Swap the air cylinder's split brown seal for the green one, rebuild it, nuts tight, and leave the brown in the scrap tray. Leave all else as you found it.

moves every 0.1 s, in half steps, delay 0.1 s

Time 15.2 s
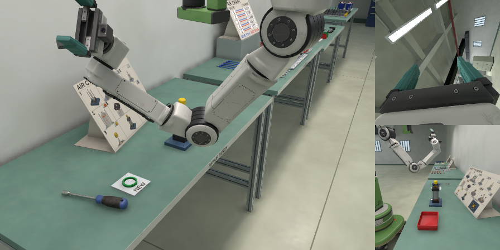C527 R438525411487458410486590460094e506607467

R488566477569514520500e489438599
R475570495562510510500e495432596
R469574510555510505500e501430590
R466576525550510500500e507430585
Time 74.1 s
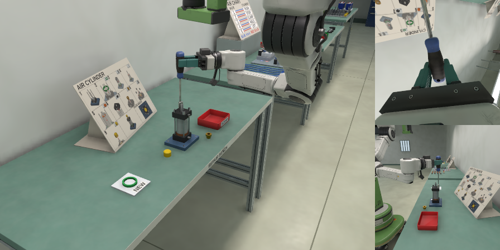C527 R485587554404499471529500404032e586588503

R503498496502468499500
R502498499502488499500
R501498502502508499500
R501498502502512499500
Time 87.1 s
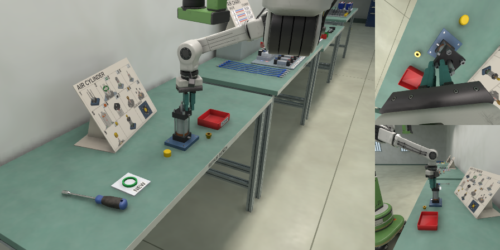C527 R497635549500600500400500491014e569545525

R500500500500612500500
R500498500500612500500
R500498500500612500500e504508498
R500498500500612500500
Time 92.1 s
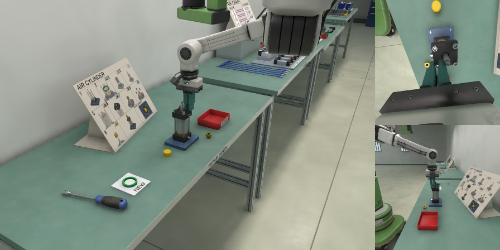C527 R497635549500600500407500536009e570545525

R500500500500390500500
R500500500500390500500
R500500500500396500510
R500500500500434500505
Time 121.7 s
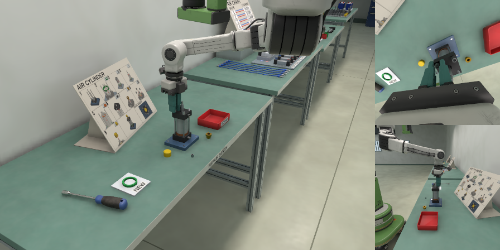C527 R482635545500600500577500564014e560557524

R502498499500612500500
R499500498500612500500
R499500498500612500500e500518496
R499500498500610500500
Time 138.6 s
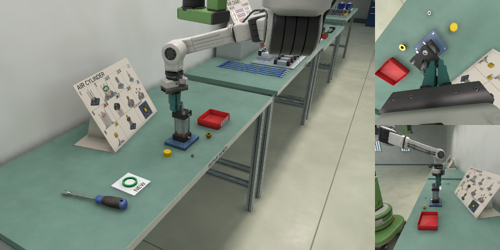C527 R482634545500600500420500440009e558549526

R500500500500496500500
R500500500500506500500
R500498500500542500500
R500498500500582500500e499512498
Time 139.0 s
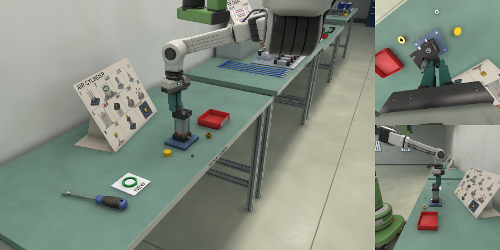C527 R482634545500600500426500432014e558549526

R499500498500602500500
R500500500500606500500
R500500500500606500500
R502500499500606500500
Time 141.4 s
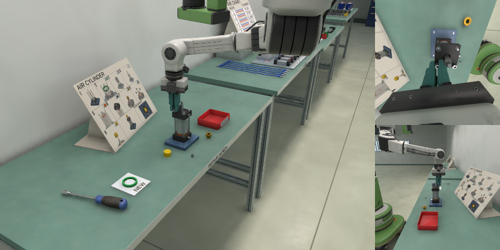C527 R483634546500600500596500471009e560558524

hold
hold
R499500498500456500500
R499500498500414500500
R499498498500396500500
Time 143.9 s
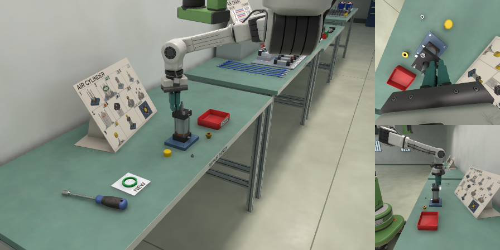C527 R482633545500600499406500465009e558550526

hold
R500482500
R498462501
R500432500502504499500
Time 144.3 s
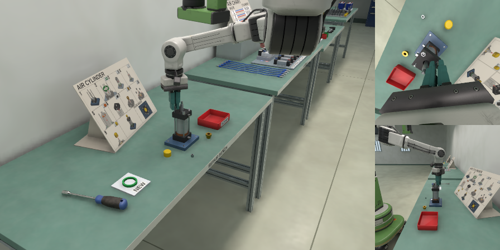C527 R482630545500600500406500466009e559547526

R498422496500510500500
R491444491500532500500
R484486486500556500500
R478530480500574500500
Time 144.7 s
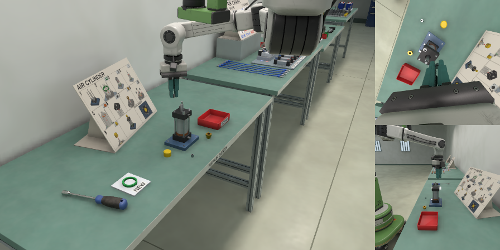C527 R481619544500600500402500481009e560541527

R476558476500584500500
R473572476500588500500
R474574477501590502500e473556492
R474576477501590502500
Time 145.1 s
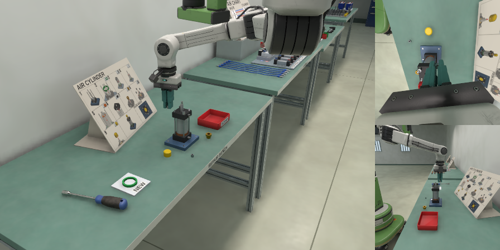C527 R476631540501600500408501540009e554547526

R474576477501590502500
R474574477500588500500
R474574477500588500500
R474578477501588502500
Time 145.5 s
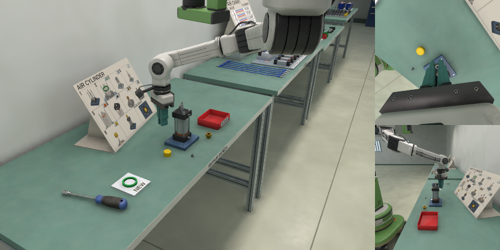C527 R471647535500600500451501587009e548558524

R477580478501582502500
R484580483500562500500
R490576490500538500500
R495558496503518501500
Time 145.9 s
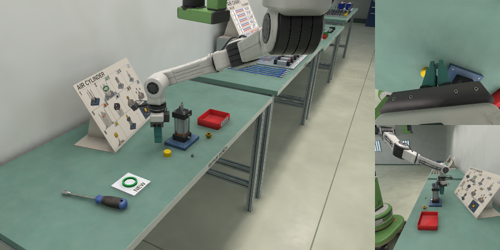C527 R466664531500600499500501600009e541569519

R499536498
R500516500500500500500
hold
R500500500500500500500
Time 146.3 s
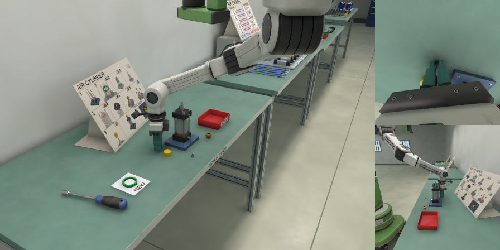C527 R466670531500600500505500600009e538574517

hold
hold
R500500500500500500510
R500500500500500500509
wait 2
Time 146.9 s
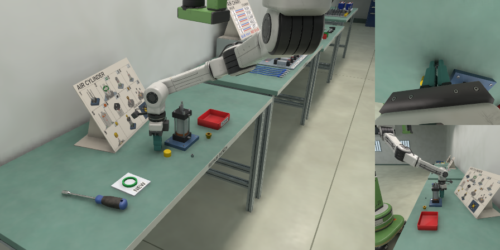C527 R466670531500600500505500600009e538574517

hold
hold
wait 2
R500478500
R503454501500504500500
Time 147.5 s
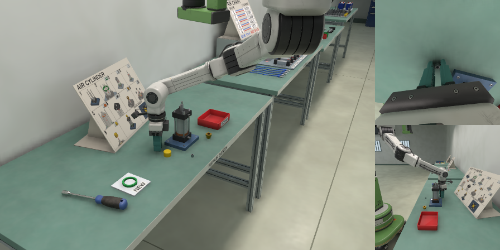C527 R466671531500600500505500600018e538574516

R507422505500520500500
R514406506500540500497
R523404508500564500500e547462520
R530418509498580501500e546474514
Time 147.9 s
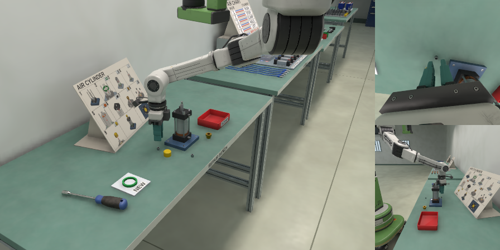C527 R467656532500600501519499598018e543567521

R532432510498588501500
R532440510499590498500
R531444511499590498500
R531446511500590500500
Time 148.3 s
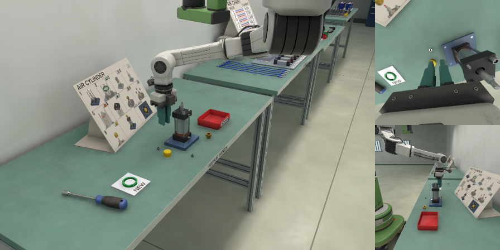C527 R474641534500600500572500570015e553561523

R533446512500590500500
R533446512500590500500
R531446511498590501500
R531446511498590501500
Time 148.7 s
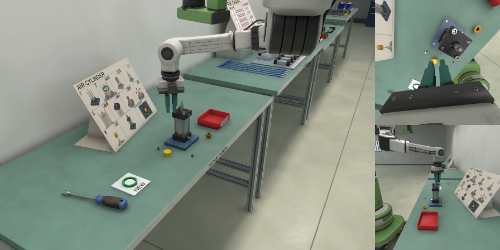C527 R481629536500600500600500504015e563556524

R532446513499590498500e533490498
R532452513499590498500
R531468511500588500500
R530488509500582500500
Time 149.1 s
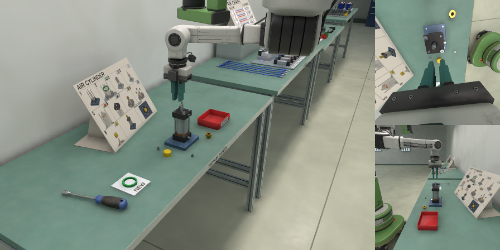C527 R487619539500600500586500449015e568555524

R522524507500558500500
R512556505500534500500
R505570502500516500500
R502564499
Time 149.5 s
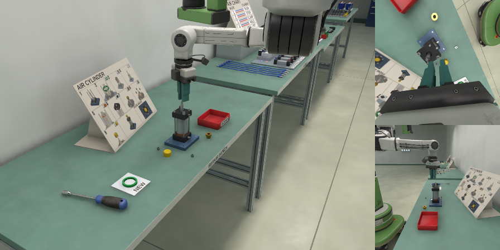C527 R491623540500600500557500418015e572558522

R500550500
R500538500500498500485
R500522500
R499506498500500500500
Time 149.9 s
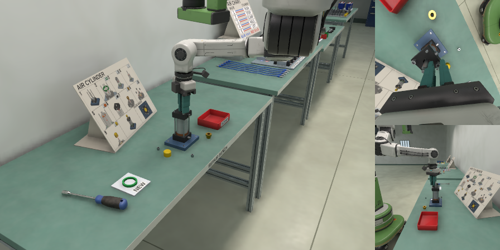C527 R492634540500600500555500416015e571564520

hold
hold
hold
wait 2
R498498501500454500500
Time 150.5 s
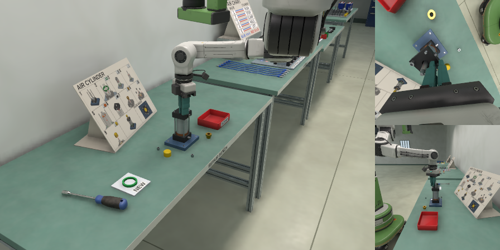C527 R492635540500600500555500416009e571565520

R498498501500408500500
R498498501500388500500
R500498500500386500500
R500498500500386500500
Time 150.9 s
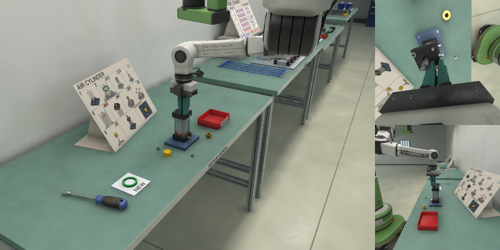C527 R492635540500600500593500463009e570560522

R500498500500386500500
R500498500500386500500e499488503
R500498500500386500500
R500498500500386500500
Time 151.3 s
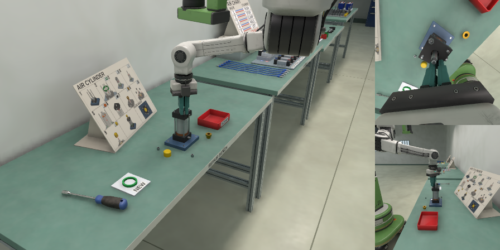C527 R491635540500600500590500543009e570557523

R500498500500386500500
R500498500500386500500
R502498499500386500500
R502498499500386500500
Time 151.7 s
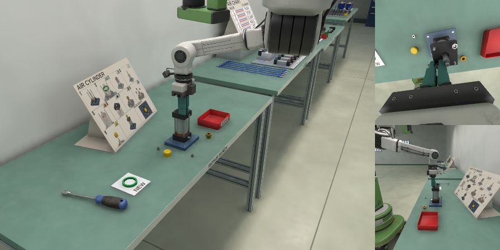C527 R491635540500600500540500592009e569554524

R501498502500386500500
R501498502500386500500e501492502
R501498502500386500500
R501498502500386500500
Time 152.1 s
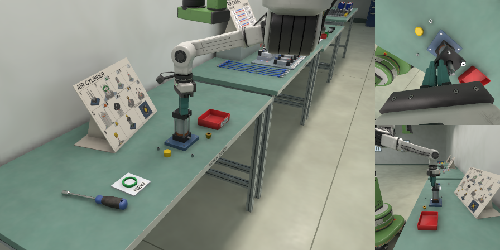C527 R491635540500600500460500591009e569551524

R501498502500386500500
R501498502502388499500
R501498502502388499500
R501498502500386500500
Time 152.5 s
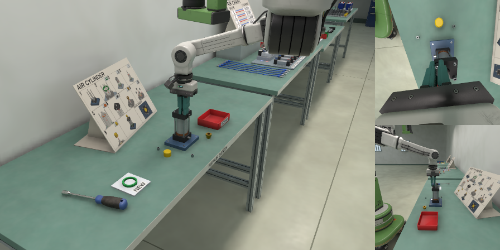C527 R491635540500600500406500533009e568549525

R499498503500386500500e500498500
R499498503500386500500
R499498503501394502510
R499498503501432502505
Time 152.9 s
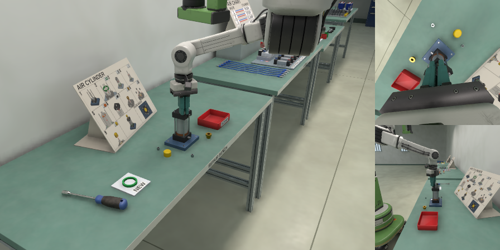C527 R492635540500600499416500445009e568548525

hold
R499498503502496499500
R500498500500506500500
R500500500500544500500
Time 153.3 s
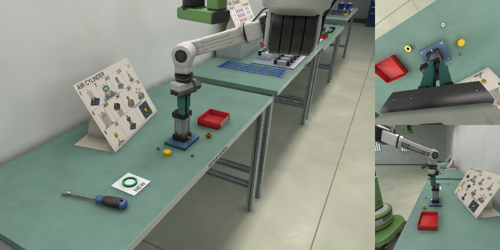C527 R492635540500600500429500429014e567547525

R500500500500586500500
R499500498500608500500
R499498498500612500500
R500498500500612500500e505512497
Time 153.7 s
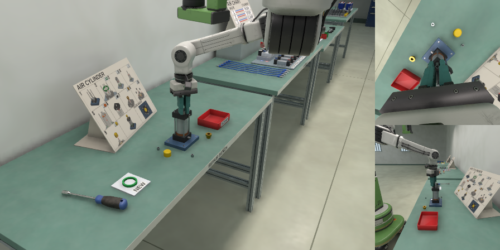C527 R491635540500600500404500472014e567548525

R500500500500612500500
R502502499500612500500
R500498500500612500500
R500498500500612500500
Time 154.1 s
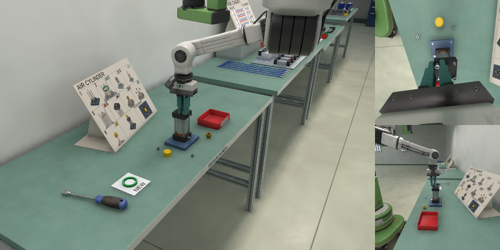C527 R491635540500600499413500550014e568550525

R500500500502612499500
R502500499502612499500e509516495
R502500499501610502500
R500500500501612502500
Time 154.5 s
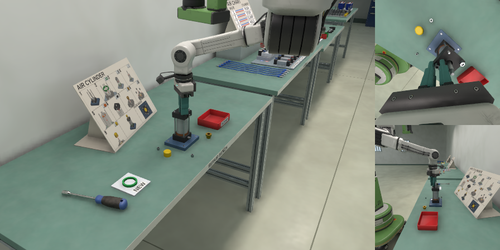C527 R491635540500600500476500597014e569552524

R500498500500612500500
R499498498500612500500
R500500500500612500500
R500500500500612500500
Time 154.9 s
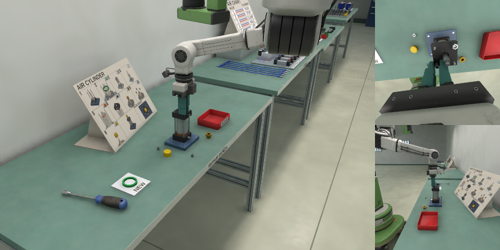C527 R492635540500600500554500584014e570555523

R500500500500612500500
R500498500500612500500
R500498500500610500500e503520494
R500500500500610500500
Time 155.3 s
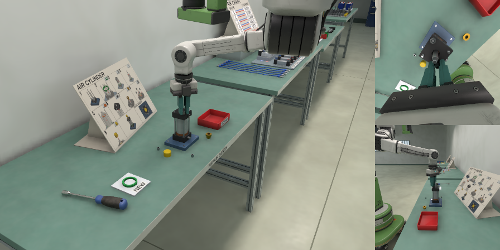C527 R491635540500600500598500520014e570557523

R502500499500612500500
R502500499500612500500
R500498500500612500486
R499500498500612500500
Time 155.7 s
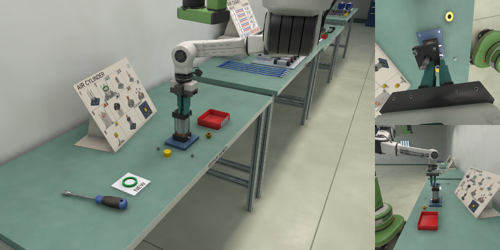C527 R492635540500600500582500443014e571561521

R500500500500604500500e502526490
R500500500500566500500
R500498500500526500500
hold
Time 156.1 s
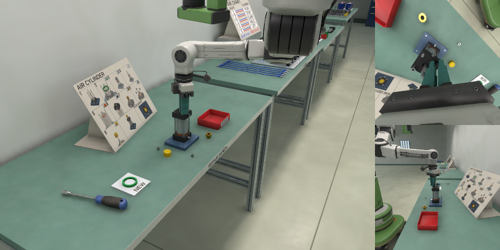C527 R492635540500600500527500404009e571566520

hold
hold
hold
R498498501500456500500
R498498501500410500500
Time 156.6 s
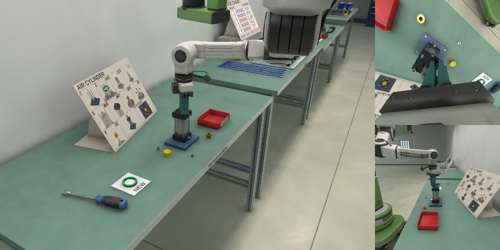C527 R492635540500600500529500404009e571566520

R498498501500388500500
R500498500500386500500
R500498500501388502500
R500498500500388500500
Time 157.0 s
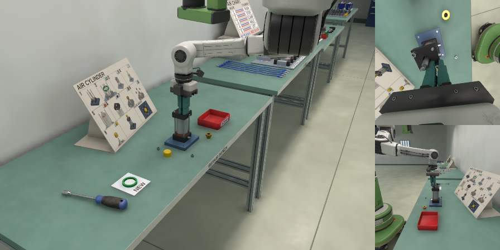C527 R492635540500600499592500461009e571560522

R500498500500388500500
R500498500500388500500
R500498500500388500500
R500498500500388500500e499490503
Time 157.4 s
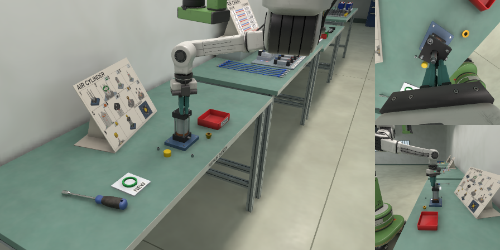C527 R491635540500600499595500530009e570557523

R500498500500388500500
R500498500501388502500
R500498500501388502500
R500498500500388500500
